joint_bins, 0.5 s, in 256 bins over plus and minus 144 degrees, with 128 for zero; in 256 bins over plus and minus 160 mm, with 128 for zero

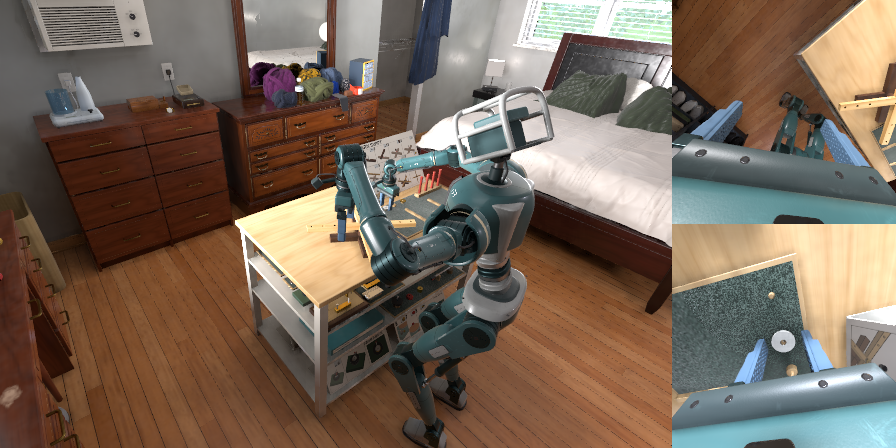R joints 82 44 -103 69 -89 71 -49, 549 -331 31, 0 0 -100, 96 -28 0, 48. L joints 167 76 -132 112 -61 115 -121, 309 382 387, 0 0 -100, 39 -92 0, 110. Torso joints 378. Base. Camera -181 1126 978, 48 -68 -55, -81 -59 3

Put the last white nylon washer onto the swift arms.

128 128 128 128 128 128 128 21 128 128 128 128 128 128 128 255 128 128 128 128
